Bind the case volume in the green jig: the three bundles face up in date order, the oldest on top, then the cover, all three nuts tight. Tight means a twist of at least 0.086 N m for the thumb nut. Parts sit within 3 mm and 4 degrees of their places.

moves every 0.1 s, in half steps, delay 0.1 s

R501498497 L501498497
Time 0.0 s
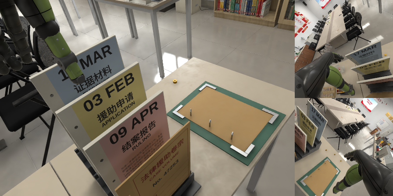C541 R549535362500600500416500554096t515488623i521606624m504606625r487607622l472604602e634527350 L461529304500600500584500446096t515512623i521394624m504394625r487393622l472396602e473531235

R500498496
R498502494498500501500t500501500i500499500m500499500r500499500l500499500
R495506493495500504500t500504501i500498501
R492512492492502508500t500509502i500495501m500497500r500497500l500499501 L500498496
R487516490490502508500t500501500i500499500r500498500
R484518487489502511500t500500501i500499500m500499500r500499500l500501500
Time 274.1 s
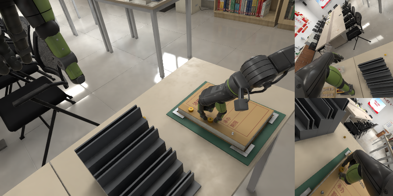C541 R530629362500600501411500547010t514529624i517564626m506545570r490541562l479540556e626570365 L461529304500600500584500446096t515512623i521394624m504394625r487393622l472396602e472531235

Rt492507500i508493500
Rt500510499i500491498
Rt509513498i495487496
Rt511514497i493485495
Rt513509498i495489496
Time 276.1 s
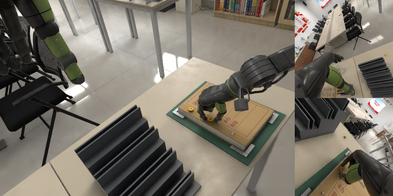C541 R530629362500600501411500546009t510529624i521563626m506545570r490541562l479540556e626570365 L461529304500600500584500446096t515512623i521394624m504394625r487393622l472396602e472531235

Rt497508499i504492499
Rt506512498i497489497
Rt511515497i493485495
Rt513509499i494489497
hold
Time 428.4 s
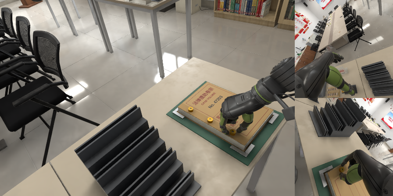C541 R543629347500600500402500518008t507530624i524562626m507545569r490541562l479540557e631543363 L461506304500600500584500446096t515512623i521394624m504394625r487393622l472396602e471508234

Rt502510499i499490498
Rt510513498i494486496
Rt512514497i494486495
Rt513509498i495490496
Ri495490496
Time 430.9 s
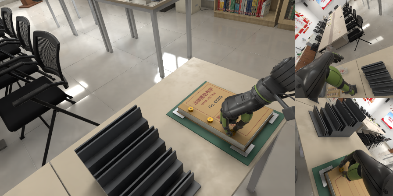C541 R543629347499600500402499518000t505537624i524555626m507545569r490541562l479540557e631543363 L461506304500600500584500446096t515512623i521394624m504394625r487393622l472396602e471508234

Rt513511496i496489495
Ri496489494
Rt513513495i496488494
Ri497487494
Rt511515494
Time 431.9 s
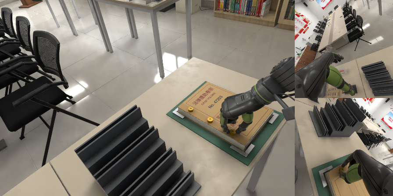C541 R543629347499600500402500518007t516530624i516562626m507545569r490541562l479540557e631543363 L461506304500600500584500446096t515512623i521394624m504394625r487393622l472396602e471508234

Rt491500500i507500500
Rt487504500i511496500
Rt488506500i511494500
Rt495508499i505493499
Rt504511499i498490498
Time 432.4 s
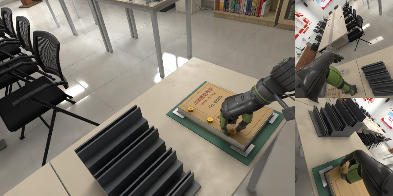C541 R543629347500600500402500518004t503533624i528559626m507545569r490541562l479540557e631543363 L461506304500600500584500446096t515512623i521394624m504394625r487393622l472396602e471508234

Rt511514498i494486496
Rt513509499
Ri495490496
Rt512509497
Rt512510497i495489495
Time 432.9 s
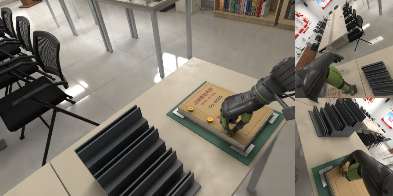C541 R543629347499600500402499518000t506536624i525555626m507545569r490541562l479540557e631543363 L461506304500600500584500446096t515512623i521394624m504394625r487393622l472396602e471508234

Rt512512496
Rt512513495i496488494
Ri496487494
Rt512515494
hold
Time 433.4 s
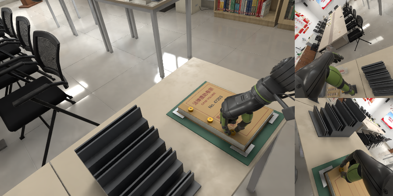C541 R543629347499600500402499518003t511533624i518558626m507545569r490541562l479540557e631543363 L461506304500600500584500446096t515512623i521394624m504394625r487393622l472396602e471508234

Rt504500500i498501500
Rt503498500i499503500
Rt502496500i499505500
Rt499497499
Rt494498500i505502500
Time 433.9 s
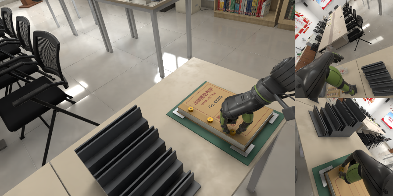C541 R543629347500600500402500518008t517530624i516563626m507545569r490541562l479540557e631543363 L461506304500600500584500446096t515512623i521394624m504394625r487393622l472396602e471508234

Rt488502500i510498500
Rt487505500i512494500
Rt492507500i508493500
Rt501510499i501491498
Rt509513498i495487496
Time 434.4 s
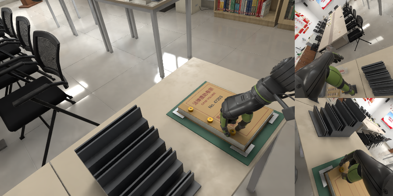C541 R543629347500600500402500518002t503534624i528558626m507545569r490541562l479540557e631543363 L461506304500600500584500446096t515512623i521394624m504394625r487393622l472396602e471508234

Rt511514497i493485495
Rt512509499i494490497
Rt512509498i495490496
Rt512510497
Rt512512496i496489495
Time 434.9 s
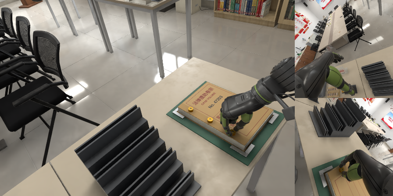C541 R543629347499600500402499518000t506536624i524556626m507545569r490541562l479540557e631543363 L461506304500600500584500446096t515512623i521394624m504394625r487393622l472396602e471508234

Rt512513495i496488494
Rt512514495
Ri497486494
Rt510516494
Rt509516494
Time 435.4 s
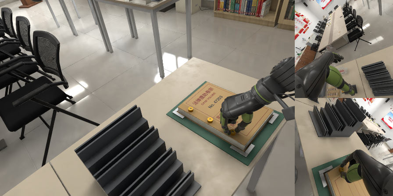C541 R543629347499600500402500518003t512533624i517559626m507545569r490541562l479540557e631543363 L461506304500600500584500446096t515512623i521394624m504394625r487393622l472396602e471508234

Rt503499499i499502500
Rt502496500i500505500
Rt501496500
Rt496497500i503503500
Rt490500500i508500500
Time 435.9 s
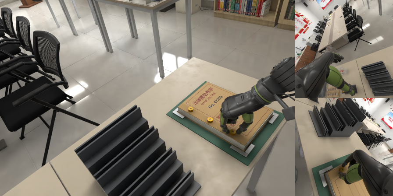C541 R543629347500600500402500518009t516529624i516563625m507545569r490541562l479540557e631543363 L461506304500600500584500446096t515512623i521394624m504394625r487393622l472396602e471508234

Rt487504500i512496500
Rt489506500i510494500
Rt497509499i504492499
Rt506512498i497488497
Rt511515497i493485495
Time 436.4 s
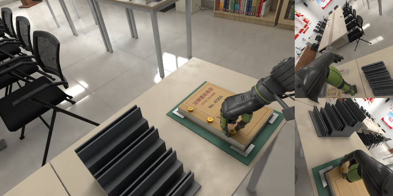C541 R543629347500600500402500518000t503536624i528557625m507545569r490541562l479540557e631543363 L461506304500600500584500446096t515512623i521394624m504394625r487393622l472396602e471508234

Rt513509499i494489497
Ri495490496
Rt512510498
R501500497t512511497i496489495
Rt512512496i495489495
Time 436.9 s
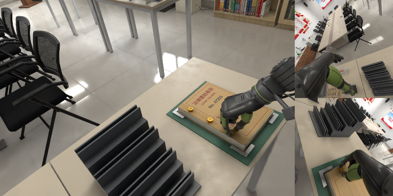C541 R543629347499600500402499518000t507536624i525555625m507545569r490541562l479540557e631543363 L461506304500600500584500446096t515512623i521394624m504394625r487393622l472396602e471508234

Rt513513495i495488494
Ri496487494
Rt511515494
Rt510516494
Rt504500500i497501500
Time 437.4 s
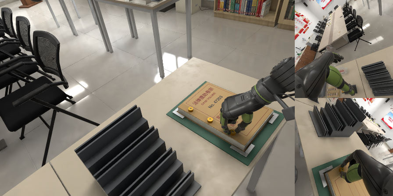C541 R543629347499600500402500518003t513533624i518559626m507545569r490541562l479540557e631543363 L461506304500600500584500446096t515512623i521394624m504394625r487393622l472396602e471508234

Rt503497500i497504500
Rt502496500i498505500
Rt498497499i501503499
Rt493499500i507501500
Rt488503500i511497500
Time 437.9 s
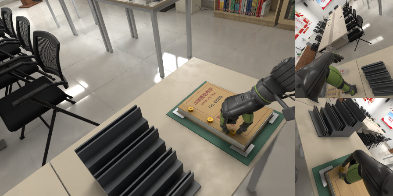C541 R543629347500600500402500518010t515529624i516563625m507545569r490541562l479540557e631543363 L461506304500600500584500446096t515512623i521394624m504394625r487393622l472396602e471508234

Rt487506500i511495500
Rt493507499i506493499
Rt502510499i499490498
Rt510513498i495486496
Rt512514497i494486495
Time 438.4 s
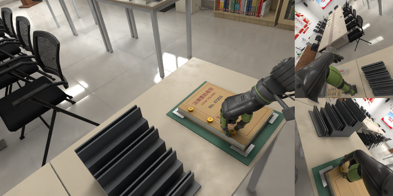C541 R543629347500600500402500518000t504537623i527555625m507545569r490541562l479540557e631543363 L461506304500600500584500446096t515512623i521394624m504394625r487393622l472396602e471508234

Rt512509499i495490497
Rt512509498i495490496
Ri495490495
Rt512511496i495489495
Rt513512495
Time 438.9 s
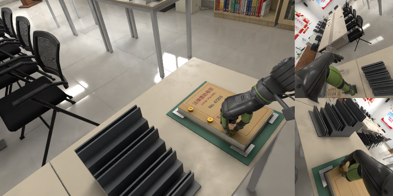C541 R543629347499600500402499518000t506536624i524556625m507545569r490541562l479540557e631543363 L461506304500600500584500446096t515512623i521394624m504394625r487393622l472396602e471508234

Rt513513495i496488495
hold
Rt511516494i498486494
hold
Rt503498500i498502500
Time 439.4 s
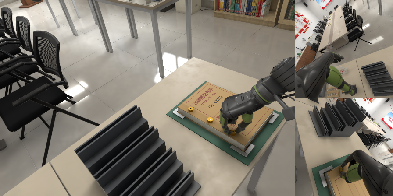C541 R543629347499600500402499518004t515533624i517559626m507545569r490541562l479540557e631543363 L461506304500600500584500446096t515512623i521394624m504394625r487393622l472396602e471508234

Rt502495500i499505500
Rt499495500
Rt495498500i504502500
Rt489502500i509499500
Rt487505500i512495500
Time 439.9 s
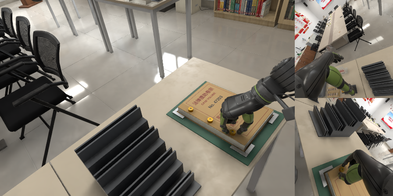C541 R543629347500600500402500518010t515528624i516564626m507545569r490541562l479540557e631543363 L461506304500600500584500446096t515512623i521394624m504394625r487393622l472396602e471508234

Rt490507500i509494500
Rt498509499i502492498
Rt507512498i496488496
Rt511514497i493485495
Rt513509499i495489497
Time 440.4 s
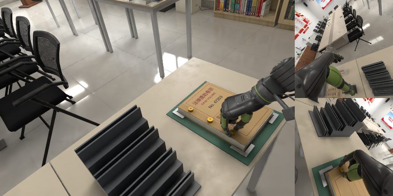C541 R543629347500600500402500518000t505537624i526555624m507545569r490541562l479540557e631543363 L461506304500600500584500446096t515512623i521394624m504394625r487393622l472396602e471508234

Rt512509498
Ri496490496
Rt512511497i495489495
Rt513512495i495489494
Ri496488494
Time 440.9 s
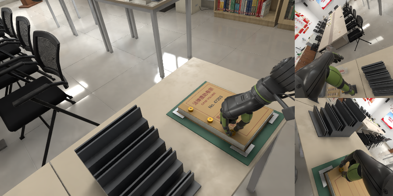C541 R543629347499600500402499518000t507536624i523556626m507545569r490541562l479540557e631543363 L461506304500600500584500446096t515512623i521394624m504394625r487393622l472396602e471508234

Rt512514494i497487494
hold
Rt509516495
Rt503499500i498501500
Rt502496500i498504500
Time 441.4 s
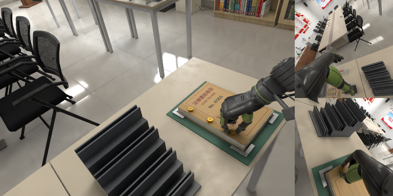C541 R543629347499600500402500518004t515533624i517559625m507545569r490541562l479540557e631543363 L461506304500600500584500446096t515512623i521394624m504394625r487393622l472396602e471508234

Rt501496500i498505500
Rt498497500i502503500
Rt492500500i508500500
Rt487504500i511496500
Rt488506500i511494500
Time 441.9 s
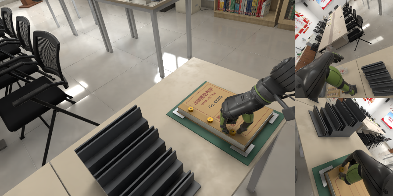C541 R543629347500600500402500518010t511529624i521563626m507545569r490541562l479540557e631543363 L461506304500600500584500446096t515512623i521394624m504394625r487393622l472396602e471508234

Rt495508499i505493499
Rt504511499i498490498
Rt510514498i493486496
Rt513509499
Rt512509498i495490496
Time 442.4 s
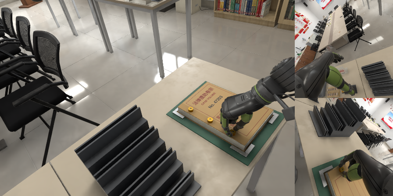C541 R543629347499600500402500518000t505537624i525555625m507545569r490541562l479540557e631543363 L461506304500600500584500446096t515512623i521394624m504394625r487393622l472396602e471508234

Rt512509498
Rt512511497
Rt512512496i496489495
Rt512513495i496488494
Rt512514494i496487494
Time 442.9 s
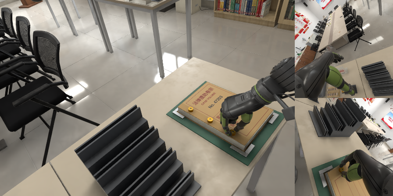C541 R543629347499600500402500518001t508535624i522557626m507545569r490541562l479540557e631543363 L461506304500600500584500446096t515512623i521394624m504394625r487393622l472396602e471508234

hold
hold
Rt504500500i498501500
Rt503498500i498503500
Rt502496500i498505500
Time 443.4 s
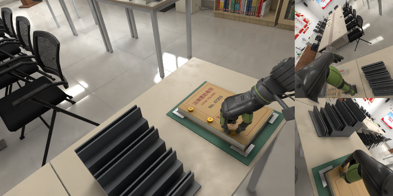C541 R543629347499600500402500518005t515532624i517560626m507545569r490541562l479540557e631543363 L461506304500600500584500446096t515512623i521394624m504394625r487393622l472396602e471508234

Rt500497500i500503500
Rt494498500i505502500
Rt489502500i510498500
Rt487505500i512495500
Rt492507499i508493499
